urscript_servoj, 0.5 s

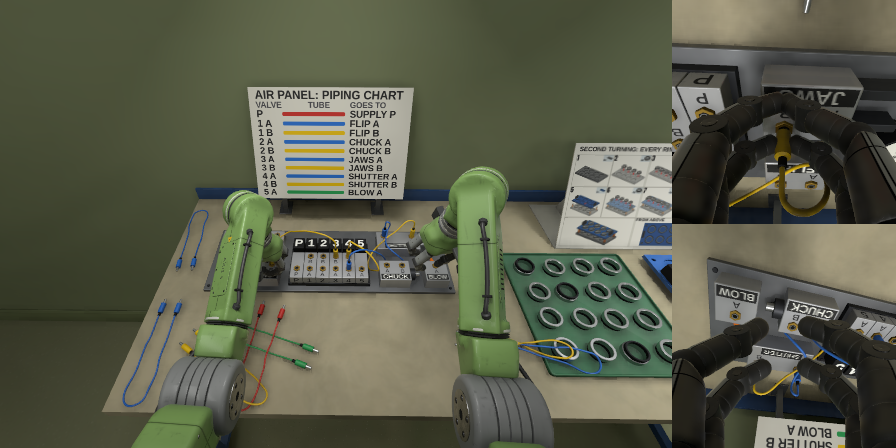R joints 3 -7 70 60 58 -138 -54, 570 -206 167, 27 7 -96, -26 97 0, 21, tips 18 -18 147, 18 18 147, -18 18 147, -18 -19 147. L joints -4 10 42 58 39 -119 -46, 622 169 66, 24 1 -97, -1 100 1, 0, tips 18 3 147, 18 -6 147, -18 -11 146, -18 11 146. Torso joints 775. Base. Head 0 46. Camera 112 -1 744, 70 0 -72, 0 -100 0
servoj([0.0607, -0.1157, 1.2250, 1.0414, 1.0045, -2.4025, -0.9427]) # right
rq_move(213) # right
set_thumb([0.018, -0.018, 0.147]) # right
set_index([0.018, 0.018, 0.147]) # right
set_middle([-0.018, 0.018, 0.147]) # right
set_ring([-0.018, -0.019, 0.147]) # right
servoj([-0.0618, 0.1765, 0.7261, 1.0186, 0.6810, -2.0730, -0.8069]) # left
rq_move(255) # left
set_thumb([0.018, 0.003, 0.147]) # left
set_index([0.018, -0.006, 0.147]) # left
set_middle([-0.018, -0.011, 0.146]) # left
set_ring([-0.018, 0.011, 0.146]) # left
set_torso([0.775])
set_base([0.000, 0.000, 0.0000])
set_head([0.0005, 0.7979])

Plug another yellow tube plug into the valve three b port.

servoj([0.0595, -0.1054, 1.2201, 1.0335, 1.0027, -2.4010, -0.9429]) # right
set_thumb([0.018, -0.019, 0.147]) # right
set_index([0.018, 0.019, 0.147]) # right
servoj([-0.0538, 0.2712, 0.6808, 0.8988, 0.7158, -2.1047, -0.7992]) # left
set_thumb([0.018, -0.024, 0.129]) # left
set_index([0.018, 0.033, 0.120]) # left
set_middle([-0.018, 0.025, 0.123]) # left
set_ring([-0.018, -0.026, 0.123]) # left
set_base([0.000, 0.000, -0.0002])
